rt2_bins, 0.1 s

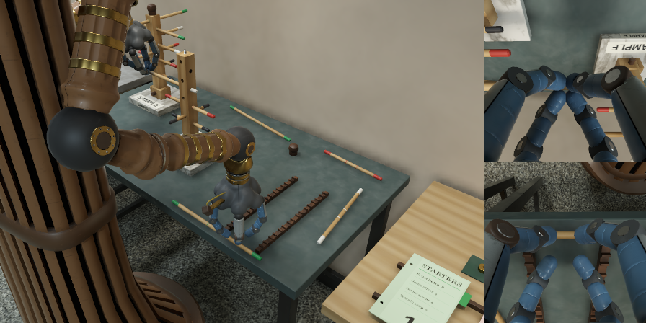R 180 -371 814, 0 0 -100, 82 58 0, 36, tips 0 -28 179, 28 0 179, 0 28 179, -28 0 179. L 507 220 1034, 34 -7 -94, -52 81 -25, 8, tips 0 14 176, 14 2 177, -3 -13 177, -14 -1 177. Camera -573 -857 1657, 70 44 -56, 53 -84 1

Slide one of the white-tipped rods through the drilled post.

0 128 128 128 128 128 128 208 128 128 128 128 128 128 128 128 128 128 128 128 127 126 128 128 128 128 255 128 128 128 128 128 128 128 128 128 128 128 128
